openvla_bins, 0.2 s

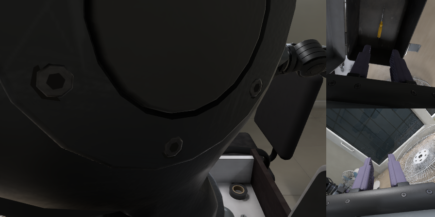R 136 -107 507, -99 5 -13, -12 29 95, 30. L -11 167 138, 3 91 40, -100 2 2, 40. Base. Camera 461, -3 -92 -40

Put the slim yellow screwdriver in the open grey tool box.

128 128 128 128 128 128 82 127 101 119 128 128 128 107 128 128 128
